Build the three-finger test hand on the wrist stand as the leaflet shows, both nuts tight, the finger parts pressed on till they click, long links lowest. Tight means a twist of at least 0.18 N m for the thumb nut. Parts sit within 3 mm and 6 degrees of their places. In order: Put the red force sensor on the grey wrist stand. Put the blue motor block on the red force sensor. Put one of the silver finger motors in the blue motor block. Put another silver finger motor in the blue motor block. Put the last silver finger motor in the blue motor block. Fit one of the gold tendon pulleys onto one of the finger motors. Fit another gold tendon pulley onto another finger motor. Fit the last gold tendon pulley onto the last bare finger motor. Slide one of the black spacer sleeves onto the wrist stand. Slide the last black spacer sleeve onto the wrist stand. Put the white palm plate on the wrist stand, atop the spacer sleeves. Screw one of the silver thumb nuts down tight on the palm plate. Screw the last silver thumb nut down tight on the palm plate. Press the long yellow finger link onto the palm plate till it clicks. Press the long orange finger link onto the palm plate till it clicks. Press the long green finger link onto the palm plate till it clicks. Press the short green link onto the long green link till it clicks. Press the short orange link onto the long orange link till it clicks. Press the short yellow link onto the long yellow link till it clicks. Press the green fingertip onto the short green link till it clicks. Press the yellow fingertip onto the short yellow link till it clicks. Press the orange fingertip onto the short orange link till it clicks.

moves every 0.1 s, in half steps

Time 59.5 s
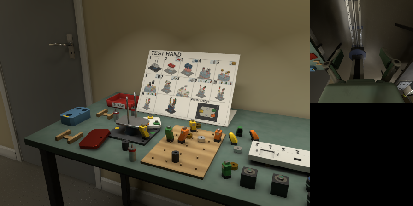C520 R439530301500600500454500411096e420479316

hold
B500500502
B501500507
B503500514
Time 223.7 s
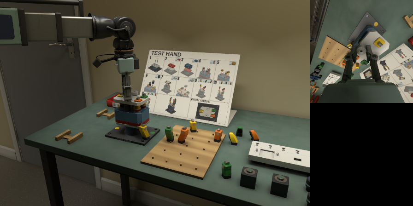C520 R472571469501600500478500597025e449513458

R500502500500590500500
R500500500500624500500
R501500502500634500500
R501500502500636500500
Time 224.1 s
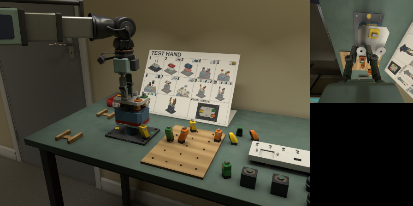C520 R472572469500600499546500589025e450513458

R503500501502636499500
R503500501502636499500
R503498501501636497500
R503498501499638498500
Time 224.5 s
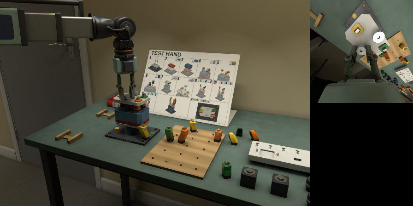C520 R471572469500600499596500529025e450513458

R503498503499638498500
R503498503502638499500
R503498503501636497500
R504498505501636497500
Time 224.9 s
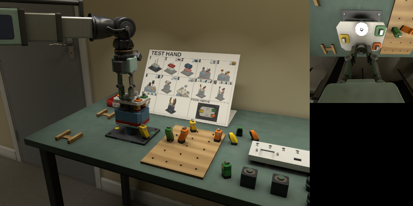C520 R471572470500600499587500451025e449513458

R504498505501636497500
R504498505501636497500
R506498504501636497500
R506498504501636497500
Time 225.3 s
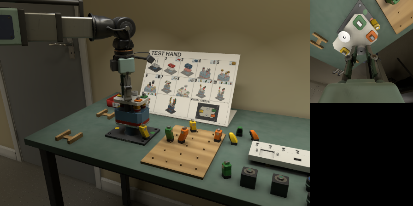C520 R472572470500600499525499403025e449513459

R505498502501638497500
R503496503501638497500
R503496503501638497500
R503498501501636497500
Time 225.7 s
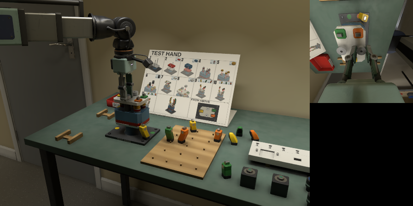C520 R472572470500600499447499415025e449513459

R504498500501636497500
R504498500501636497500
R504498500502636499500
R504496500501636497500
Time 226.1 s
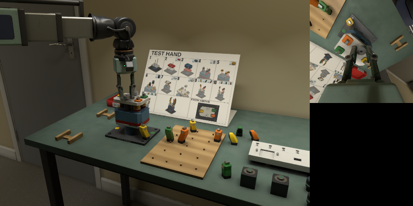C520 R472572469499600500402499480025e450513459

R504496498501638497500
R504496498499638498500
R504496498499632498500
R504496498499610498500
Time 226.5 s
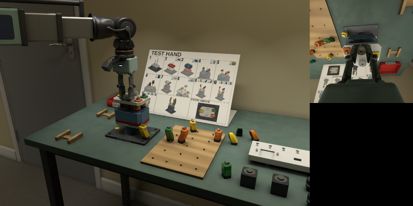C520 R472572469499600500417500556025e450513458

R502498499499580498515
R502498499499546498510
hold
hold
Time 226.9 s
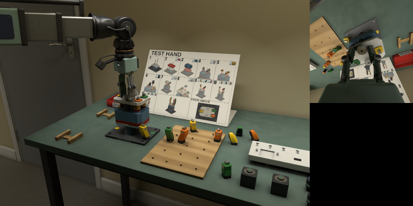C520 R472571469500600500435500576035e450513458

R501500502
hold
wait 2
R499500498500452500500
R499500498500404500500
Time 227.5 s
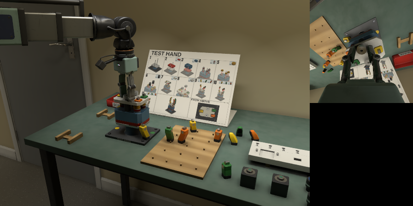C520 R472571469500600500431500573035e450513459

R499500498500366500500
R497500499500356500500
R497500499500354500500
R497500499500354500500
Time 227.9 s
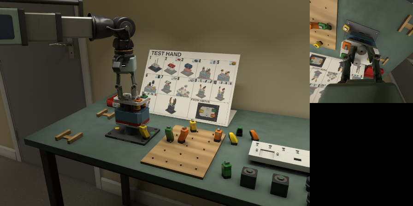C520 R472571469500600500400500500035e449513458

R498500501500352500500
R498500501500352500500
R498500501500352500500
R500500500500354500500
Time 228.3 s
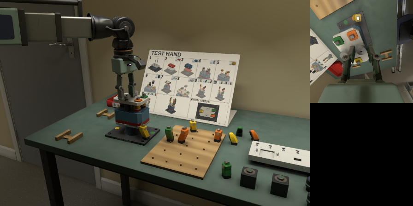C520 R472571469501600500436501424035e449513458

R500500500500354500500
R500500500500354500500
R500500500500352500500
R500500500500352500500
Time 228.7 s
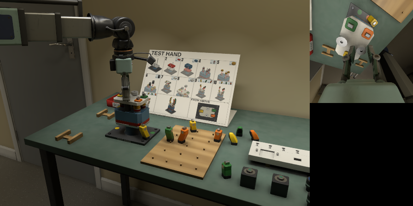C520 R472572470500600501516501401035e449513458

R500500500500352500500
R500500500500352500500
R500500500499354498500
R500500500499354498500
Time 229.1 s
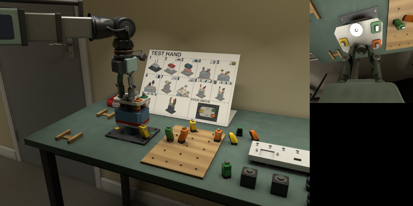C520 R471572470500600501586501449035e449513458

R500500500499354498500
R500500500500352500500
R501500502500352500500
R501500502500352500500
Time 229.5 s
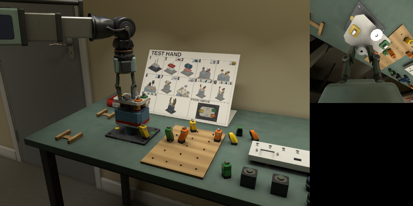C520 R471572470500600500594500533035e449513458

R500500500500352500500
R500500500499354498500
R500500500499354498500
R500500500500358500500
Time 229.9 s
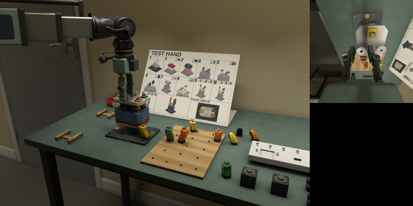C520 R471572470500600500536500593035e449513458

R500500500500384500500
R500500500500416500465
R500498500500454500500
R500498500500478500500
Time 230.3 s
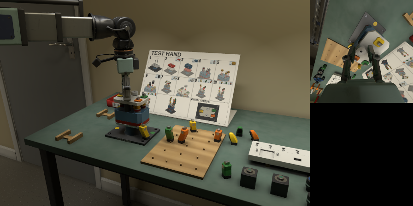C520 R471571469500600500480500598034e449513458

hold
R500500500
hold
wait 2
R500500500500546500500
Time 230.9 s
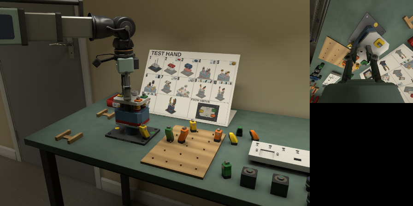C520 R471571469500600500477500597026e449513458

R500500500500590500500
R500500500500624500500
R500500500500634500500
R500500500499636498500
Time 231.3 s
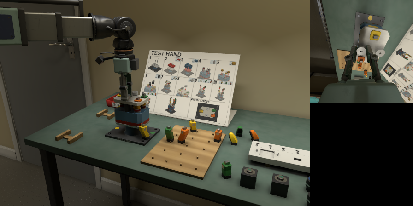C520 R471571469500600500536500593026e449513458

R500500500499636498500
R500500500499636498500
R500500500500638500500
R500500500500638500500
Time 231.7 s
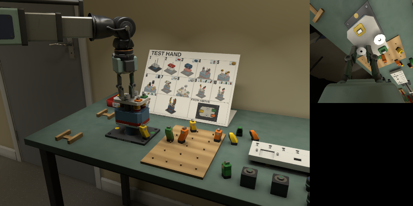C520 R471571470500600499592500538026e449513459

R500500500500638500500
R500500500499636498500
R497500499499636498500
R497500499499636498500
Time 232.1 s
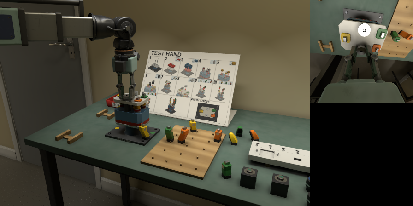C520 R472571470500600499592500460026e450513458

R497500499499636498500
R497500499500638500500
R497498499500638500500
R497500499500638500500
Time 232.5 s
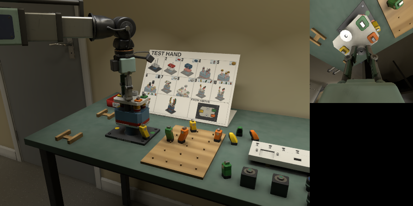C520 R472572470500600500534500406026e449513458

R498500501500636500500
R496500500500636500500
R496500500500636500500
R496500500500636500500
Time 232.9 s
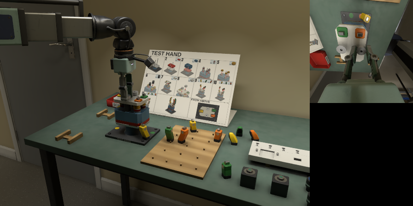C520 R472572469500600500455500410026e449513458

R496500500500636500500
R496500500500636500500
R496500502500638500500
R498500501500638500500
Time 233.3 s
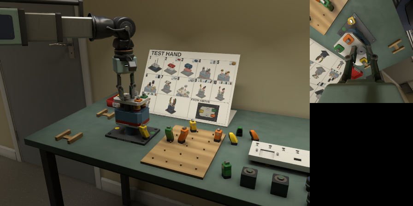C520 R472572469500600500405500470026e449513458

R498500501500638500500
R498500501500636500500
R498500501500632500500
R498500501500608500500
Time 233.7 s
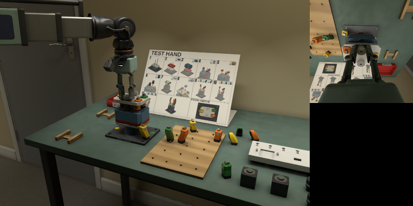C520 R472572469500600500412500548026e449513458

R498500501500580500514
R498500501500546500509
hold
hold
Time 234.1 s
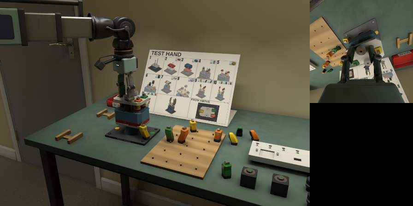C520 R471572469500600500435500576036e449513458

hold
hold
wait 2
R500500500500452500500
R502500499500404500500
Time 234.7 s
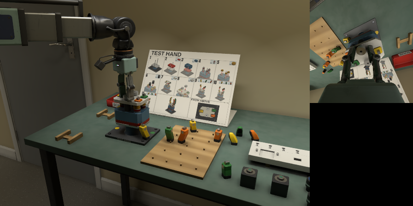C520 R471572469500600500431500573035e449513458

R504500498500366500500
R504500500500356500500
R504500500500354500500
R502502499500352500500
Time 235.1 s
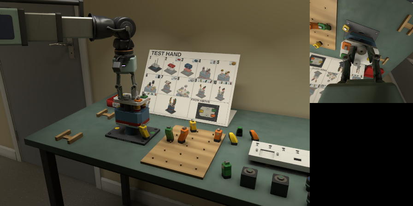C520 R472572469500600500400500501035e450513458

R502502499500352500500
R499502498500352500500
R500500500500354500500
R500500500500354500500
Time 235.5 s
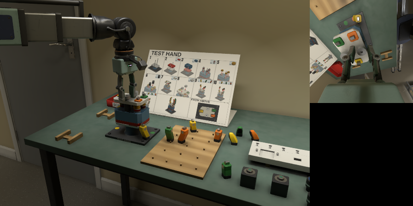C520 R472572469500600500435500424035e450513458

R502500499498354501500
R502502499498352501500
R499502498498352501500
R500500500501352502500
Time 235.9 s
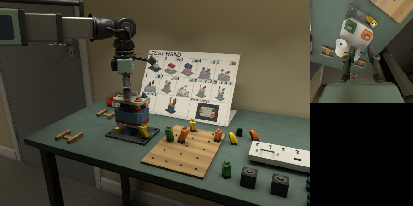C520 R472572469500600499517499401035e450514458

R500500500501352502500
R500498500500352500500
R500500500500354500500
R502502504500354500500
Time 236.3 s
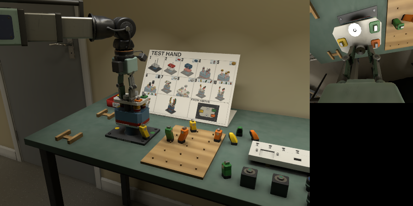C520 R472572469500600499586500449035e450513458

R500500500500352500500
R498498501500352500500
R500500500500352500500
R500500500500354500500
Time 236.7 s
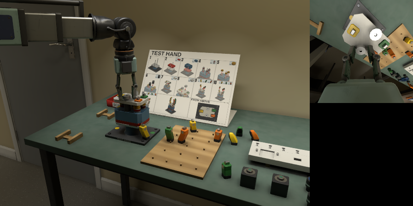C520 R472572469500600500594500533035e450513458

R500500500500354500500
R500500500500352500500
R501500502500352500500
R500500500500358500500
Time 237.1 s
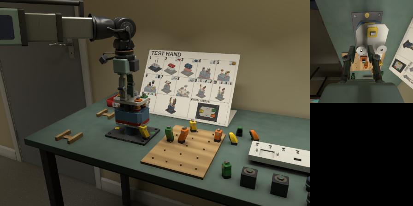C520 R472572469500600500536500593035e450513458

R500500500500384500500
R500498500500416500465
R498498501500452500500
hold
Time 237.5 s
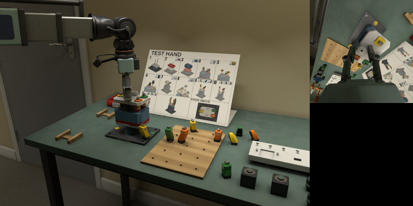C520 R472572469500600500480500598033e450513458

hold
hold
hold
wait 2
R499500498498546501500
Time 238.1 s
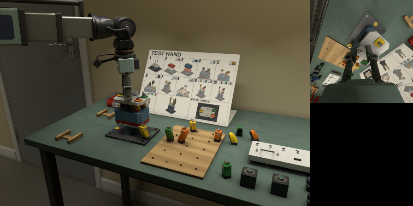C520 R472572469500600500477500597025e450513458

R499502498498590501500
R498502496498624501500
R498502496500634500500
R499502498500636500500
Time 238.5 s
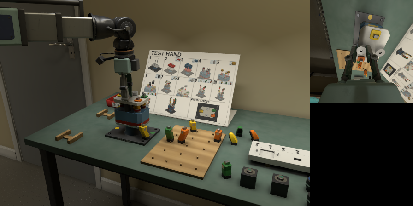C520 R472572469500600500536500593025e450513458

R499502498500638500500
R499502498500636500500
R499502498500636500500
R500502500500636500500
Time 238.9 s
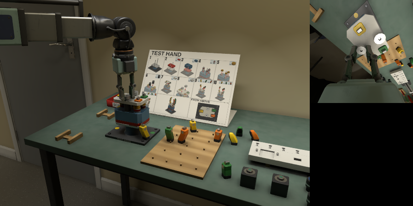C520 R471572469500600500592500538025e449513458

R500502500500638500500
R500502500500638500500
R502502499500638500500
R503502501500636500500
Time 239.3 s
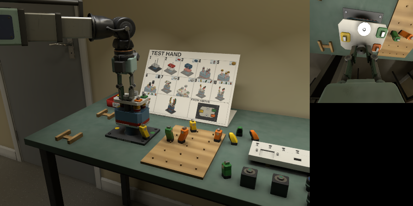C520 R471572469500600500591500459025e449513458

R503502501500636500500
R504500500500636500500
R504500500500638500500
R504500500500638500500
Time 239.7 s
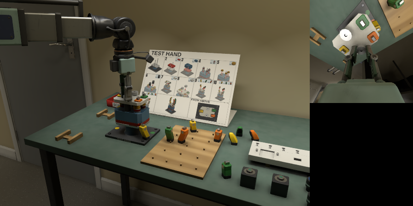C520 R471572470499600500534500406025e449513458

R504500498499638498500
R504500498499636498500
R506500498499636498500
R506500498499636498500
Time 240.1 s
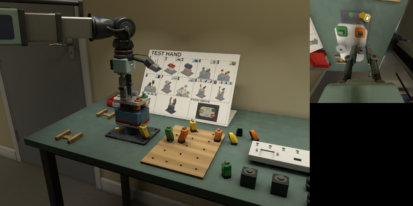C520 R472572470499600500455500410025e449513458

R506500498499638498500
R505500496497638499500
R505500496497638499500
R505500496497636499500
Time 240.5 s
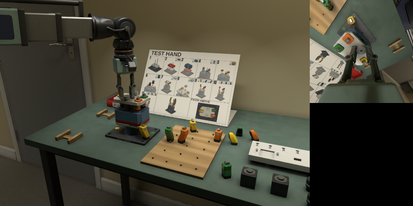C520 R472572470499600500404500471025e449513458

R503500497499636498500
R503500497499636498500
R503500497500632500500
R503500497498610501500
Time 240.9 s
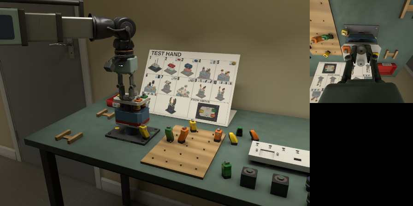C520 R472572469500600500412500548025e450513458

R503502497498580501514
R503502497498546501510
hold
R500500500499506498500
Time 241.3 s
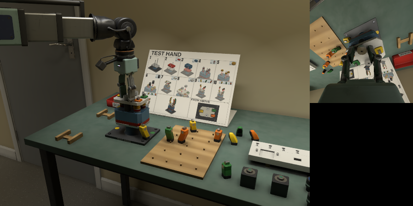C520 R472572469499600500435500576039e450514458

hold
hold
hold
hold
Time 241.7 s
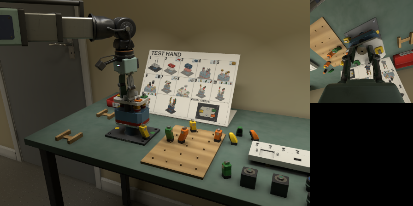C520 R472572469500600500436500577035e450513458

hold
hold
R500500500500452500500
R500500500500404500500
R500500500502366499500
